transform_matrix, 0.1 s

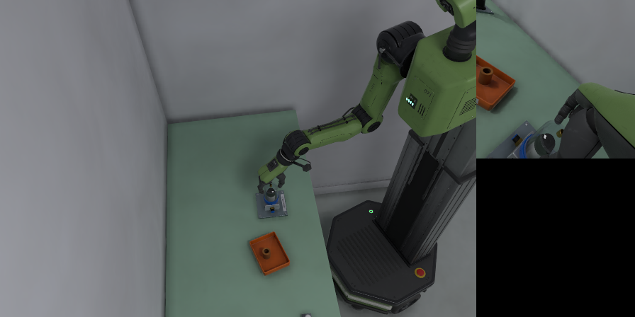R 487 -193 124, 0 0 -100, 99 -12 0, 34, tips 16 13 124, 15 80 125, 7 45 69, -10 42 62. Camera 883 552 1478, -21 -55 -81, -89 45 -7
matrix: 0.116 0.993 -0.001 0.487 0.993 -0.116 0.001 -0.193 0.001 -0.001 -1.000 0.124; gripper: 0.034; thumb: 0.016 0.013 0.124; index: 0.015 0.080 0.125; middle: 0.007 0.045 0.069; ring: -0.010 0.042 0.062

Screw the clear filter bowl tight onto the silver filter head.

matrix: 0.118 0.993 -0.001 0.487 0.993 -0.118 0.001 -0.193 0.001 -0.001 -1.000 0.124; gripper: 0.029; thumb: -0.004 0.018 0.124; index: 0.035 0.075 0.125; middle: 0.007 0.045 0.070
